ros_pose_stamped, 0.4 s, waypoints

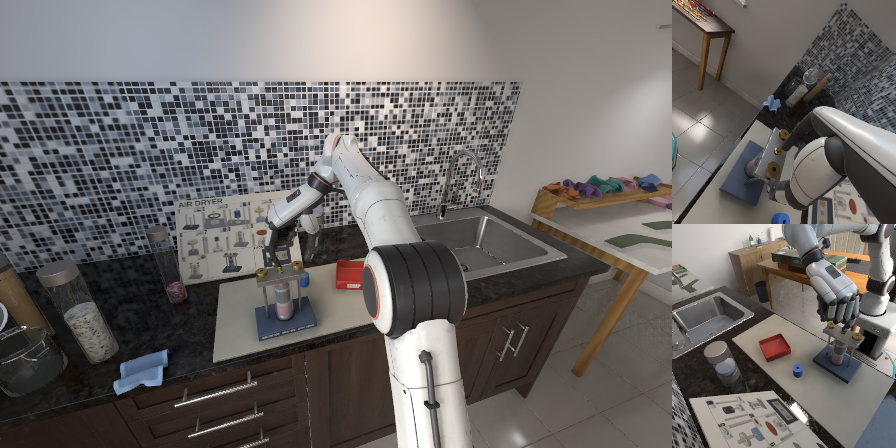R 644 108 207, 2 1 -100, -6 100 1, 37, tips 21 28 176, 20 110 178, 9 62 105, -14 57 94, -30 56 85. Camera 31 136 618, 86 -20 -46, -23 -97 0
pose: {position: {x: 0.6440, y: 0.1079, z: 0.2067}, orientation: {x: -0.029, y: 1.000, z: 0.004, w: 0.008}}
gripper: {position: 0.0372}
thumb: {thumb_x: 0.0215, thumb_y: 0.0275, thumb_z: 0.1762}
index: {index_x: 0.0204, index_y: 0.1103, index_z: 0.1784}
middle: {middle_x: 0.0091, middle_y: 0.0617, middle_z: 0.1054}
ring: {ring_x: -0.0144, ring_y: 0.0572, ring_z: 0.0936}
little: {little_x: -0.0299, little_y: 0.0557, little_z: 0.0848}

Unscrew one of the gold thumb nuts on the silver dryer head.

pose: {position: {x: 0.6427, y: 0.1012, z: 0.2060}, orientation: {x: 0.126, y: 0.992, z: 0.001, w: 0.010}}
gripper: {position: 0.0324}
thumb: {thumb_x: 0.0208, thumb_y: 0.0268, thumb_z: 0.1770}
index: {index_x: 0.0220, index_y: 0.1015, index_z: 0.1775}
middle: {middle_x: 0.0091, middle_y: 0.0617, middle_z: 0.1055}
ring: {ring_x: -0.0145, ring_y: 0.0578, ring_z: 0.0928}
little: {little_x: -0.0295, little_y: 0.0558, little_z: 0.0849}
